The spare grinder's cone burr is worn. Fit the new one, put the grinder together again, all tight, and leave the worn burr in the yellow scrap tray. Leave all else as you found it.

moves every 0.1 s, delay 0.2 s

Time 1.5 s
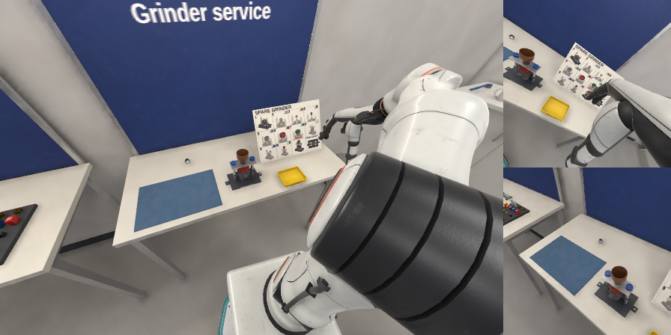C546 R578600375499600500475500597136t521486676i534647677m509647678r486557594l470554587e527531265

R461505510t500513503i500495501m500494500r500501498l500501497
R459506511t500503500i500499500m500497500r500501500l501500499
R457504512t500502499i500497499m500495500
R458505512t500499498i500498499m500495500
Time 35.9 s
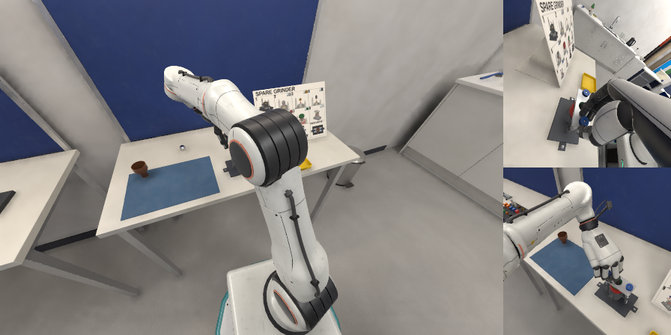C546 R477612393501600501600499508019t522545677i534586679m509586679r486557594l470555584e505542301

R500500499500477501500t502527491i497487496m499487495r500500496
R500500499500472501500r500500496l501501496
R501500499500470501500i498487496m500488495r500500496l501501497
R501500499500469501500r500501496l500501497
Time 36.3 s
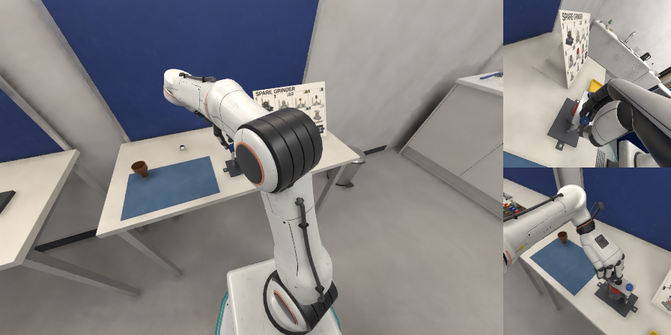C546 R477613393501600500594499533015t522548676i533584678m508585677r486557590l470556580e508539296

R501500499501469501500r500501496l500501497
R501500500501469501500
R501500500501469501500r500501496l500501497
R500500499501469501500
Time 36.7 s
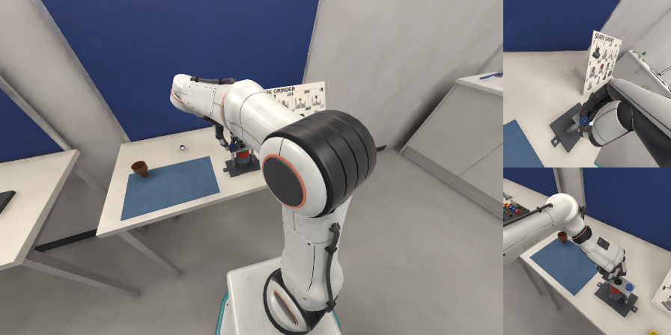C546 R477613393501600500570499572015t522548676i534583678m509584678r486558585l470558576e517534285

R500500499501469501500i498489496r500501497l500501497
R501500500500470501500r499502498
R501500500500470501500
R501501500501470501500
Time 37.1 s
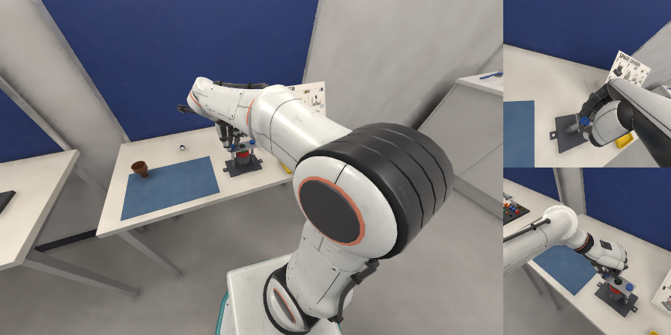C546 R477613393501600500535500594014t521547676i534582678m509584677r486559581l469559573e525532274

R501501500501472501500t503526491r500501499
R501500500500474501500
R500500500500475502500
R500500500500475502500
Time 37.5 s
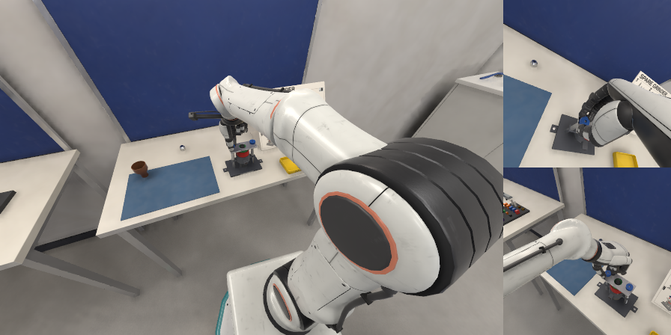C546 R477613393501600500486500599014t522547676i534582677m509584677r486560580l469559572e529532269

R500500500500476501500
R500500500500476501500
R500500500500476501500
R499500500500474501500
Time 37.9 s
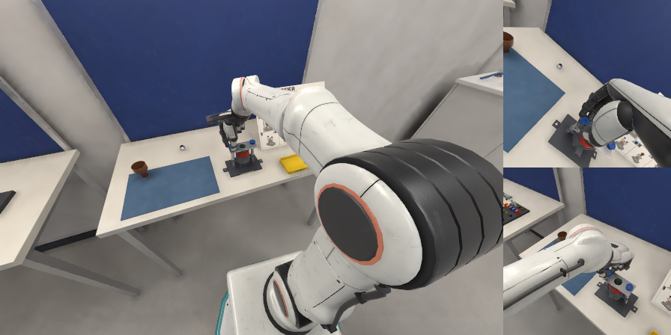C546 R477613392501600500454500589014t522547676i534582677m509584677r486561580l469559572e529532269

R499500500499472501500
R499500500499471501500
R499500500499470501500
R499501500499470501500
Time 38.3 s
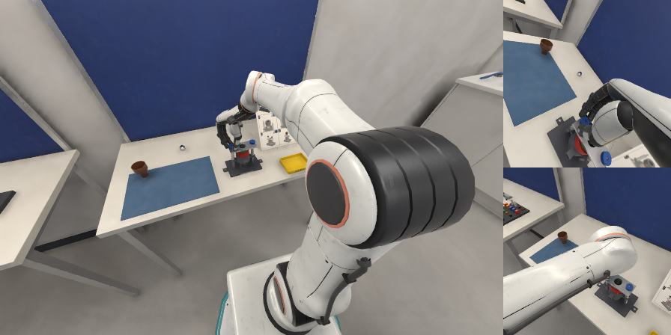C546 R477613392501600501420500560014t522547676i534582677m509584677r486561580l469559572e528532275

R499501500498469501500
R499501500498469501500
R499501500498469500500
R498501500498469500500
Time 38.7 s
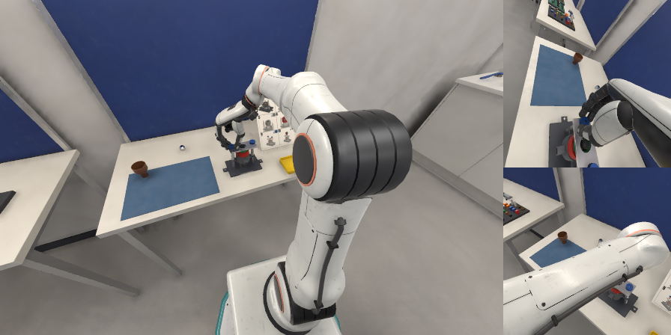C546 R477613392500600501403500524014t523547676i534582677m509584677r486561580l469559572e526534287

R498500500498469500500
R498500499498474500500
R498500499498479500500t500525491i497490497m500491496
R498500499498487500500t500512496i498495498m500496498
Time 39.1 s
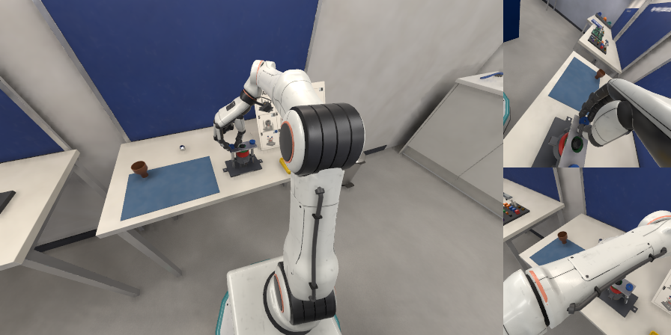C546 R478613392499600501404500474014t524547676i535582677m509583677r486561580l469559572e524539302

Rt500499500i500500499m499500500
Ri500501500m500501500
Rt499499500i500502500m500502500
Rt499499500i500502500m500503500
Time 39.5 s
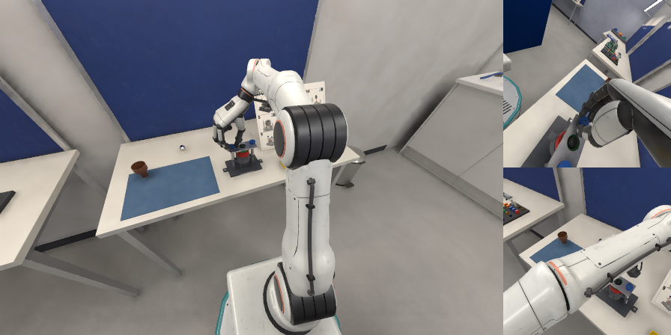C546 R477613392499600501409499459016t524545676i534583677m508583677r486561580l469559572e523542309

Rt499498500i500503500m500504500
Rt498495499i500507500m500507500r500497504l500499502
Rt497495500i500507501m501506501r500497509l501497508
Rt496495500r500497509l500498506
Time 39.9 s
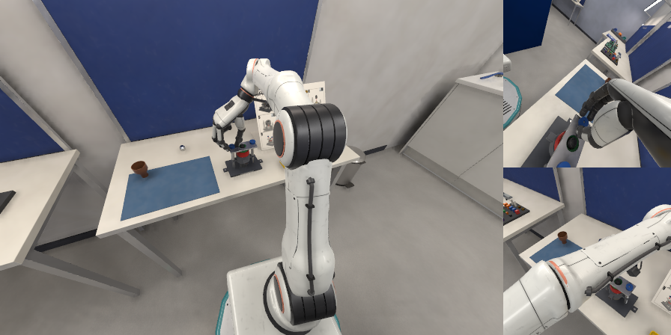C546 R477612392499600500409499459023t524542677i534586677m508587677r486560580l469559572e523542309

R501500499i499502500r500499503
R501500499500506500500t497497500m500501500r500500503l501498504
R502500499500515500500r500500503
R502500499500527500500r500501505l501499504
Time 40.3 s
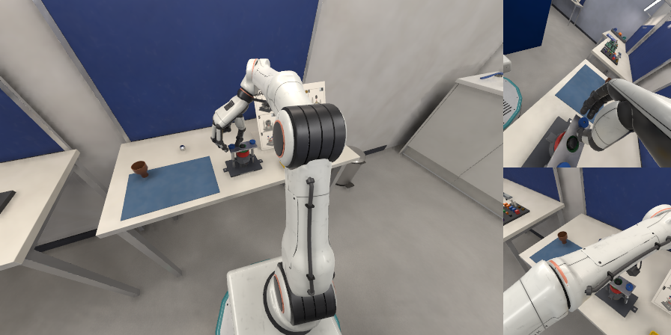C546 R477613392499600500408499460032t522538676i534592678m509592678r486557588l469557579e523542309

R501500498500539500500t500498501r500500503
R501500497500544501500t501499501r500500502l500501502
R501500498501543501500t502500501
R501500498502539501500t503500500
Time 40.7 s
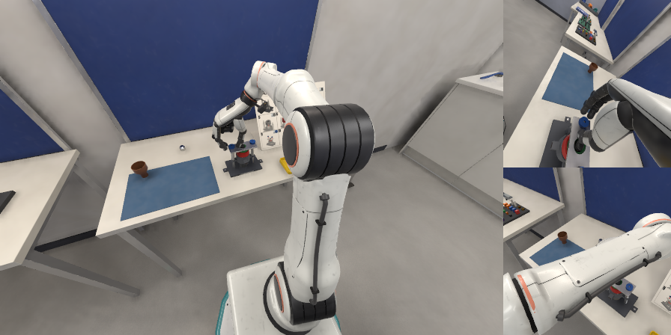C546 R477613392501600499400501495034t518537676i533593678m509593678r486557593l470555583e525538298

R501501498502535500500t503503500
R501501498502532500500t503510498i500497499m499493497r500500498l500500498
R501501498502530500500t503518496i499493499m499488496r500500496l501500496
R501500498501528500500t503522494i499491498m499485495r500500496l501501496
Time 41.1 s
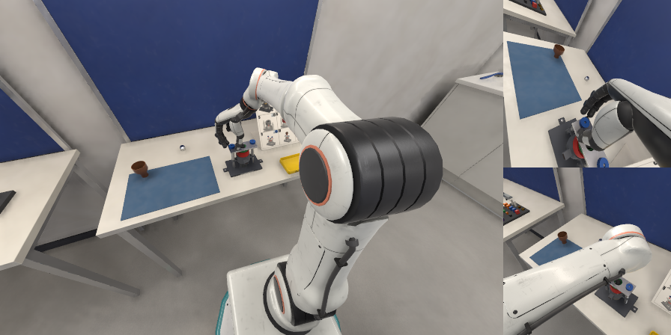C546 R477613392500600499415501552036t520538677i533593678m509598679r486557594l470556584e527533281

R500500497501525500500t503517495r500500496l501501496
R499500498501524500500t503512497i500498500m500488497r500500496l501501496
R499500498501524500500t504504500i500503501m500492498r500501496
R499500499501525499500t504496501i501507501m500495498r500501496l500501497
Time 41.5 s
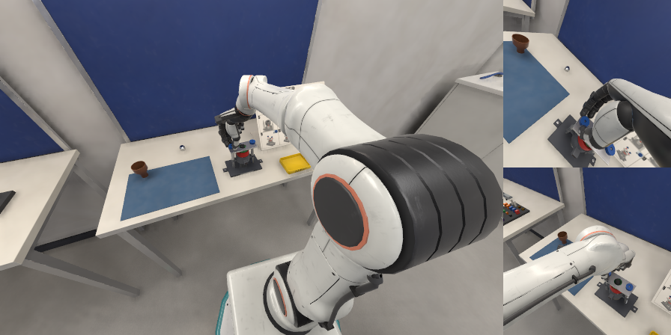C546 R477613392499600500446500584023t519546675i533585676m509596679r486557588l470557579e529532271

R500500499500525499500t503495501i501507501m500496498
R500501499500525499500r499501501l500500501
R501501498500527499500r499500504l500499504
R501501498500530499500t501501500i500499500m499493498r500500505l500499505
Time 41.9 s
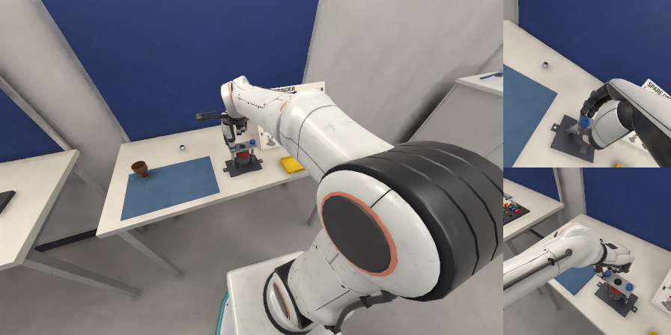C546 R477613393499600500480500598031t521542676i534592677m510598679r486558584l470558576e530532268

R502501498500532499500t501505499i500497500m498489497r500500502l500499502
R502501498500537499500t501510498i499495499m498485496r500501498l501500498
R503501497499544499500t500497501i500502501m498490497r500500499l501500500
R504501496498548499500t499495501m497485495r500500503l500500502
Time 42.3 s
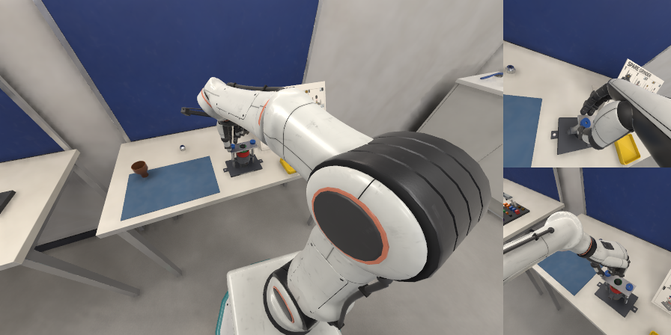C546 R476613393499600501518499598033t522543676i534591678m511604681r486558589l469556580e528532270

R506502495497550498500t500493502m494480494r500500503
R508502493496550498500t500497501i500501500m491476493r500500503l500500502
R510502490496552498500t501500500m489473491r500500503l500500502
R512503486495547498500m486471490l500500502
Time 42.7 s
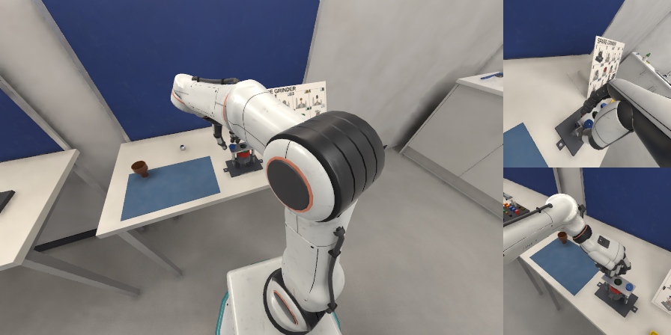C546 R474615396498600504571499570040t521540677i534593678m519609682r486558590l469556581e518537284

R513503481494540498500t500501500m485470489r500499502l500500502
R503497494500495500500m485469487 B500500500
Rm485470486l501499501
Rm488469484
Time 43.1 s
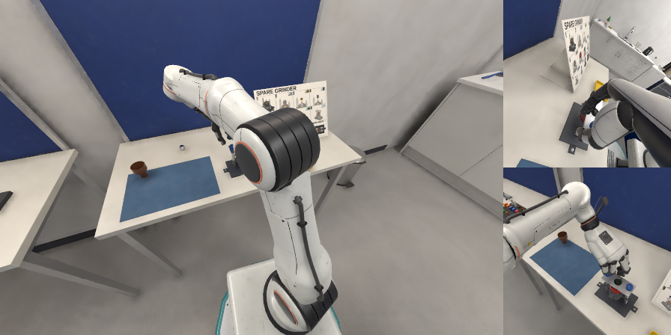C547 R477614397498600507597500525035t522540677i533591678m520602681r486557593l469556584e510541294

R502499490m493468483
Rm495467483
R502497493t500500499m499493497
R500498496t500497500i500503500m499499499
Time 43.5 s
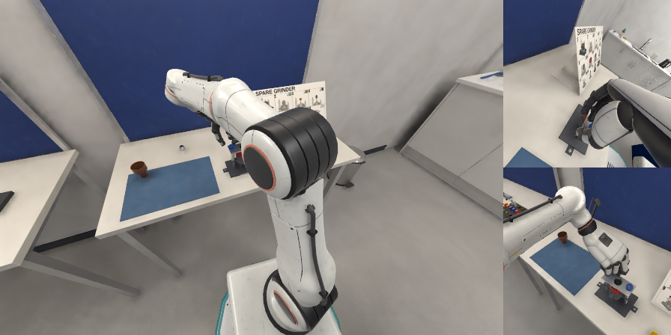C546 R473614400496600509591500542027t521540677i533593678m506582672r486557594l470555584e510541293

R498494497t500497500m500501500
R498490498m500502500
R499487498m501502501
R501487498500503500500m502504502
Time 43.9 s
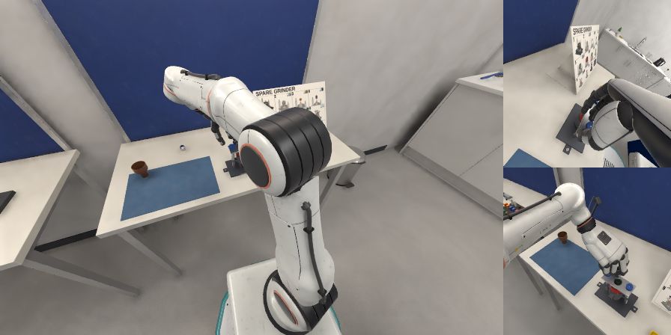C546 R475610398498600507592500538033t521537677i534596678m504588675r486557594l470555584e510538294

R502489497499504500500m503507503
R503493496498506500500m504506503
R504497495498508499500m503504502
R504499494498510499500
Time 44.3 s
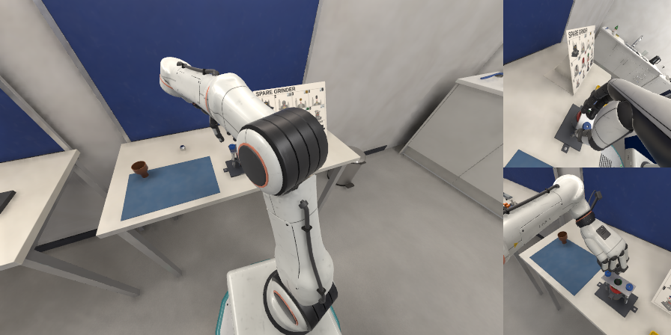C546 R475605397498600506594500534036t521537677i534596678m507593677r486557594l470555584e509539295

R504500492497511499500m500501500
R505500491497511499500
R505500492497511498500
R504501493497510498500
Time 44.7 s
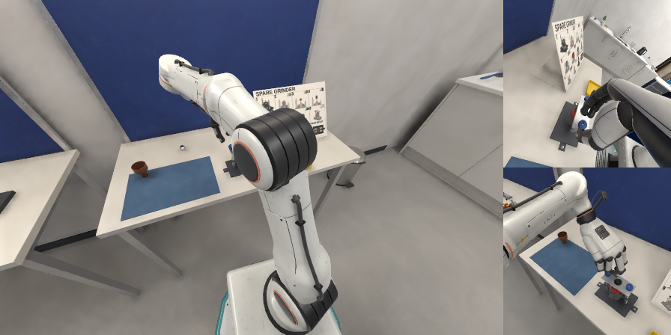C546 R476605394500600503598500519038t521537677i534596678m509596678r486557594l470555584e507540298

R504501494498509499500
R504501495498507500500
R503499497498504500500
hold
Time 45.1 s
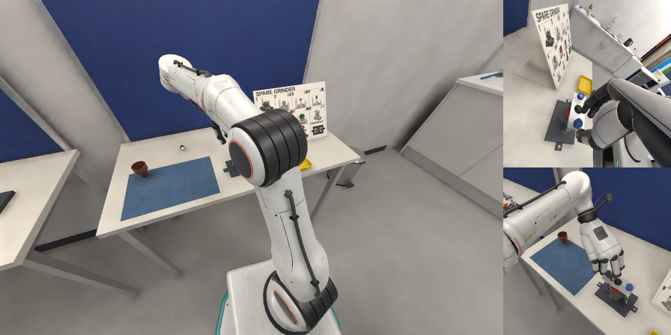C546 R478605391502600500600498505038t521537677i534596678m509596678r486557594l470555584e505542301

hold
hold
R501501500502499500500
R501503501503498501500t500501500i500499500m500499500
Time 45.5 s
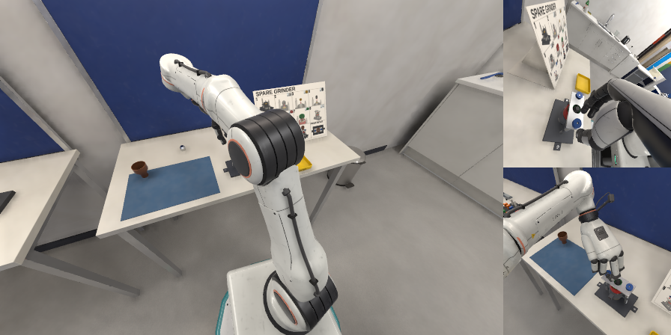C546 R478605391502600498600498503038t521537677i534596678m509596678r486557594l470555584e505543302

R501505501502497501500
R501506501500497501500
R501507500500498500500
R501508500500499500500
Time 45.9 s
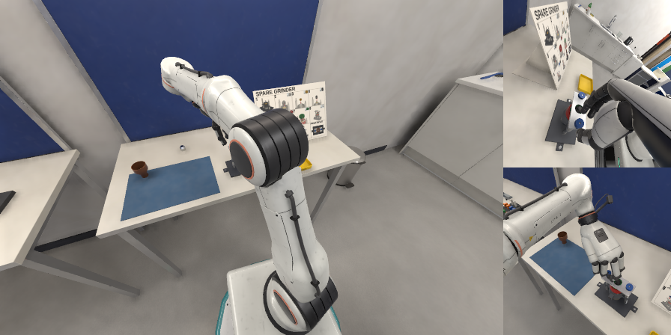C546 R478607392501600501600499506036t521538677i533595678m509595678r486557594l470555584e505542301

R501508500
R502507499
R502504499
R501501499
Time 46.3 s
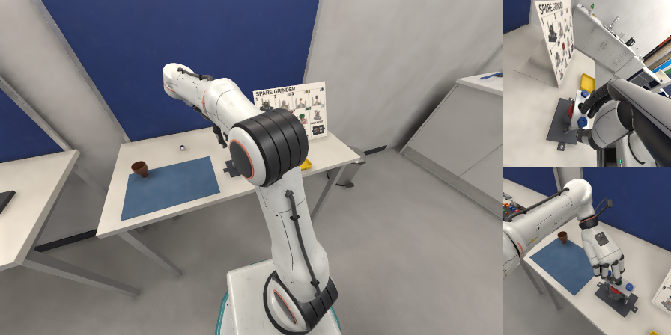C546 R478611392501600500600499507036t521538677i533595678m509595678r486557594l470555584e505542301

R501500499
hold
hold
hold
